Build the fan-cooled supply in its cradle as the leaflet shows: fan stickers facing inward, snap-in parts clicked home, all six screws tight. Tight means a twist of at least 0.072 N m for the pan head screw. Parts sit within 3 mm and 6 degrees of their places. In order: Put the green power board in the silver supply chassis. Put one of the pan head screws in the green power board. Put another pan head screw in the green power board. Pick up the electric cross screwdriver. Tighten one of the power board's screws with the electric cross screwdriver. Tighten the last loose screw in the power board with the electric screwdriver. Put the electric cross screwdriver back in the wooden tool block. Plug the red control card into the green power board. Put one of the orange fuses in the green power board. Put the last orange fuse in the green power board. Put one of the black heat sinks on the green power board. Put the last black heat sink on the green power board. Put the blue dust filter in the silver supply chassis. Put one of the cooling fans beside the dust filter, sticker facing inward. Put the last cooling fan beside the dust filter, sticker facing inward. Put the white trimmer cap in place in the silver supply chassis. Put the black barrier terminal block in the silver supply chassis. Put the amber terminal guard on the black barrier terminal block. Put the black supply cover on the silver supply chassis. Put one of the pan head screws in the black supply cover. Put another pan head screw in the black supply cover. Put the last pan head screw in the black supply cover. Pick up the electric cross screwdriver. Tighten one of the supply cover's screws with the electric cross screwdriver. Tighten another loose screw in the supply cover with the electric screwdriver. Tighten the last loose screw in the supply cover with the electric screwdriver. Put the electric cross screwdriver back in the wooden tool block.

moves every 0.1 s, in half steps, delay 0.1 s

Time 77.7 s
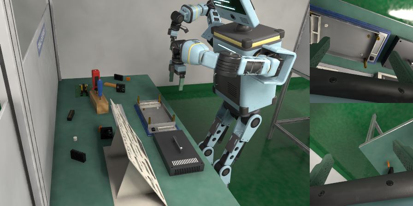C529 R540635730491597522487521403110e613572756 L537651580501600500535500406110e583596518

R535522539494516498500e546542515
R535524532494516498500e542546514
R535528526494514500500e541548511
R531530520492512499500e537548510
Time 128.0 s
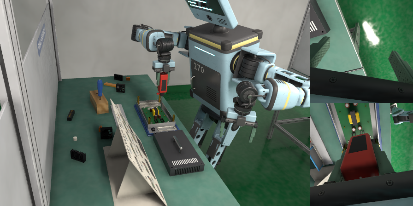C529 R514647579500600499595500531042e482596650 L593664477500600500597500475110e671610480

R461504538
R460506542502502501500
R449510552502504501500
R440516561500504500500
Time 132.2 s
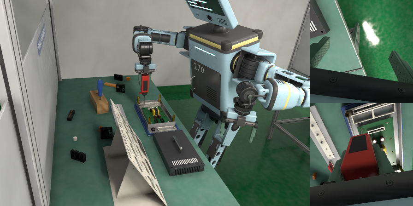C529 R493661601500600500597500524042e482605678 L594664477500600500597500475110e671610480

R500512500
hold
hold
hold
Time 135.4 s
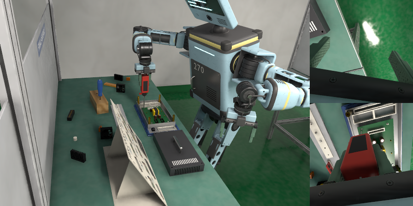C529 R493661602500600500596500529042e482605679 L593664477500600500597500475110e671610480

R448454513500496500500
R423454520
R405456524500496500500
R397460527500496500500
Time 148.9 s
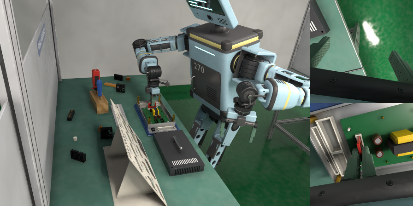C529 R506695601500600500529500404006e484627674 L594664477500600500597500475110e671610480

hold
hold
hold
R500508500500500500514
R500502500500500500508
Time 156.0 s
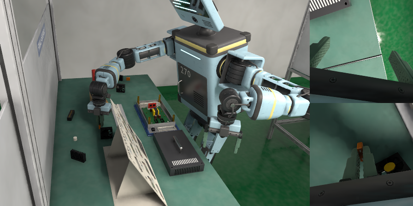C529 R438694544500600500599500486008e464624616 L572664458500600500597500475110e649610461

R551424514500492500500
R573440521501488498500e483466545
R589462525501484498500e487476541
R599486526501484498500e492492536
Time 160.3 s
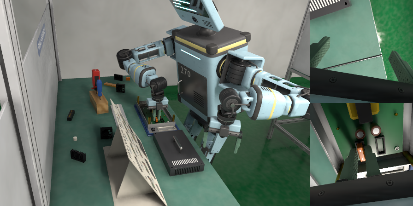C529 R512697563499600499596501529015e464630623 L572664458500600500597500475110e649610461

hold
hold
hold
R500474500
R500452500
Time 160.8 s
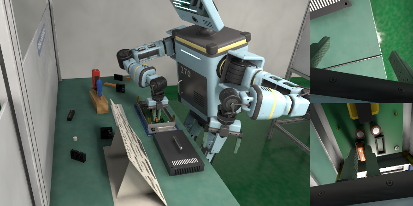C529 R512697564499600500596501529015e464630623 L572664458500600500597500475110e649610461

R500464500
hold
R500500500
hold
R496498503500498500509
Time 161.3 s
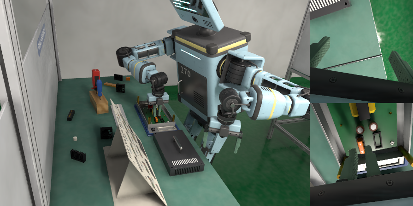C529 R512690564499600499596501529015e463627623 L572664458500600500597500475110e649610461

R484486517500492500500e490480519
R469476533500486500500e485468544
R449482557500476500500e484470580
R433492573500470500500e488472607
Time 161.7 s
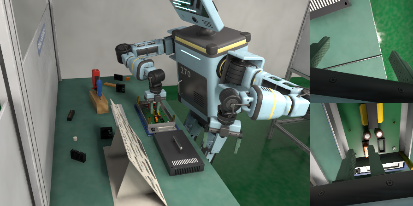C529 R507687568499600499593501536024e461623628 L572663458500600500597500475110e649610461

R427502581501466498500e496476618
R426502578500464500500e505476618
R428502579500464500500e514476614
R427502581500466500500
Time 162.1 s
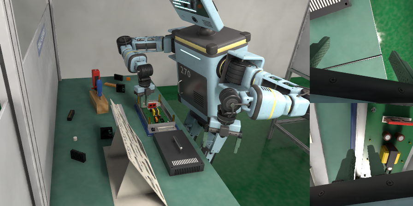C529 R489687588500600500579501561024e461616659 L572664458500600500597500475110e649610461

R425502580500466500500
R425502580499464502500
R426502578500464500500
R426502578502464501500
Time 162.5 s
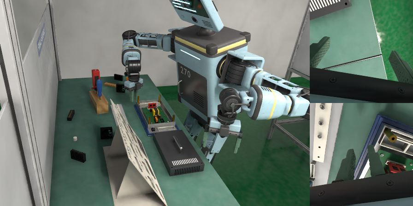C529 R473687605500600499560500580024e469613681 L572664458500600500597500475110e649610461

R425502580499464502500
R425502580499466502500e544486562
R425500580499466502500
R426502578500464500500
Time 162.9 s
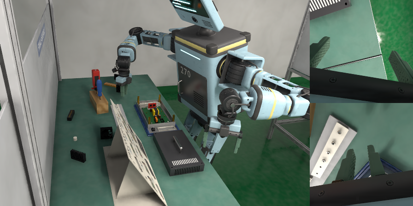C529 R457688623500600499538501592024e478611695 L572663458500600500597500475110e649610461

R425504580502464501500
R425502580501464503500
R425502580499464502500
R425502580500464500500
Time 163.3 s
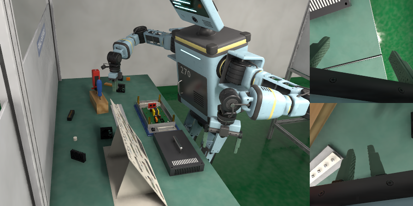C529 R441688640500600499512501599024e484611701 L572664458500600500597500475110e649610461

R425500580502464501500
R429502578501466503500
R440502565499472502500
R454500548500478500500
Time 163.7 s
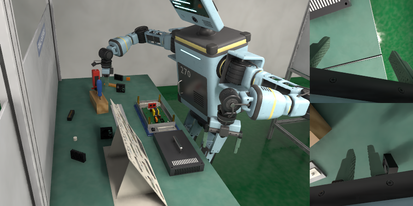C529 R426689657500600499488501599024e485611702 L572664458500600500597500475110e649610461

R475500525502488501500
hold
R500500500
hold
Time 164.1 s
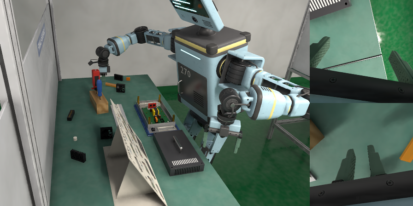C529 R423689660500600500483500599024e485611701 L572664458500600500597500475110e649610461

B499499499
B494495494
B484489484
B473481472
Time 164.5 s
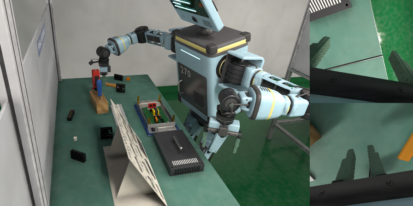C529 R425689665500600501485499599024e489611706 L570664460500600500596500473110e648610463

B464475463
B459471459
B459471458
B462473461
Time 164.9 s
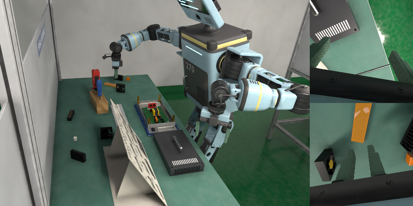C529 R446689702500600500497500600024e513611734 L566663481500600500593500462110e642610473

B468478467
B478485477
B489492488
hold
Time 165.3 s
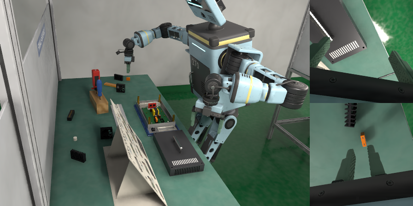C529 R461688722500600500504500600024e528611748 L564663493500600499590500455110e640610479

hold
hold
hold
hold
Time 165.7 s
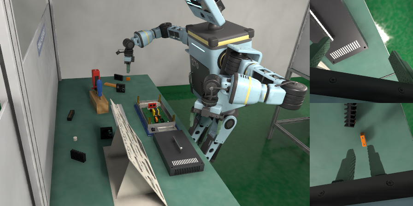C529 R460688721500600500504500600024e529611749 L563664492500600500589500455110e639610479

hold
hold
R498518501500504500500
R497536503500508500500
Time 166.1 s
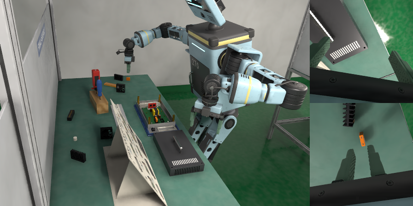C529 R460690722500600500506500600024e529612749 L563664493500600500589500455110e639610480

R499550504500508500500
R497550503500506500500
R498546501
R500536500
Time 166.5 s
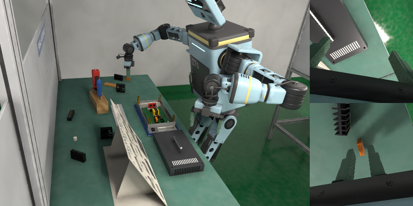C529 R459700722500600500510500600024e526614747 L563664493500600500589500455110e639610480

R500520500
hold
hold
hold
R500500500500500500476
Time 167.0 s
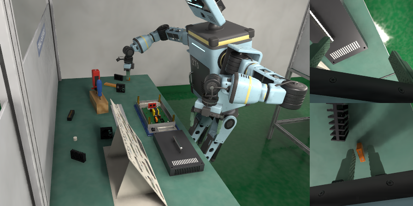C529 R459703722500600500510500600024e525615746 L563664493500600500589500455110e639610480

hold
hold
hold
hold
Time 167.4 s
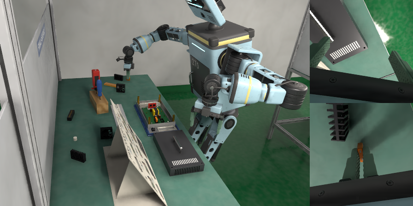C529 R459703722500600500510500600008e525615746 L563664493500600500589500455110e639610480

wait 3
R500492500
R504482495
R509474476500506500500
R518470451500512500500
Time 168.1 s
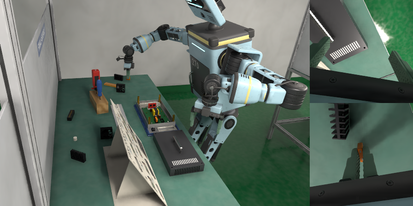C529 R460700721500600500510500599008e526614747 L563664493500600500589500455110e639610480

R530472425500516500500
R537476409501518498500
R539482401499520498500e482494489
R539484401499522498500
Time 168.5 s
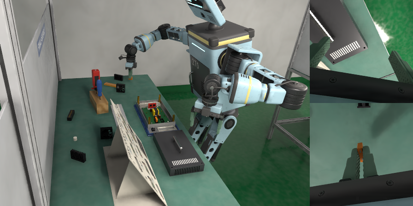C529 R466695705500600500523500597008e525613746 L563664493500600500589500455110e639610480

R539486401500522500500
R539486401500522500500
R539486401501522498500
R539488401501522498500e457500463
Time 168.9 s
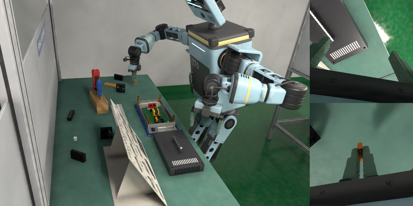C529 R475691683500600500538500592008e518614741 L563664493500600500589500455110e639610480

R539488401500522500500e453500455
R539486401498522499500e452504449
R539486401499522498500e450504442
R538486403501522498500
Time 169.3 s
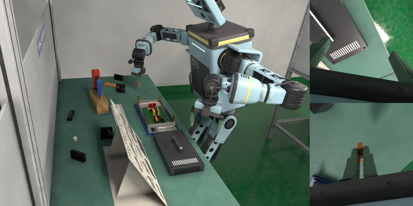C529 R483689661500600500553500585008e508614730 L563664493500600500589500455110e639610480

R538486403500522500500
R539486401500522500500
R539486401500522500500
R539486401501522498500e458502409
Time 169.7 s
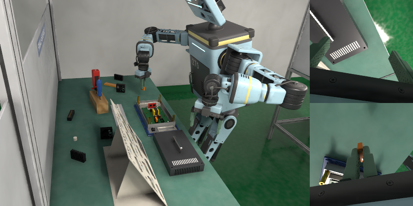C529 R490686643500600500565500576008e500615718 L563664493500600500589500455110e639610480

R539486401501522498500
R536486402500520500500
R537486400500520500500
R539486401500522500500
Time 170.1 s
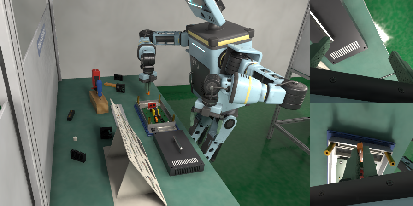C529 R499683621500600500576500565008e492616697 L563664493500600500589500455110e639610480

R539488401500522500500e491500395
R537488400500522500500
R537486400500522500500
R539488401498522499500
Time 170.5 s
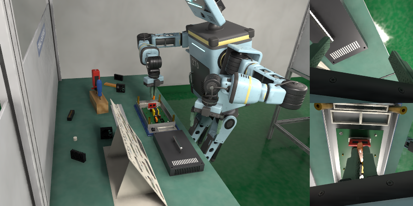C529 R508680597500600501587499550008e490617669 L563664493500600500589500455110e639610480

R539496401498522501500
R538506403499520502500
R535526408500518500500e533514407
R529546421498516499500
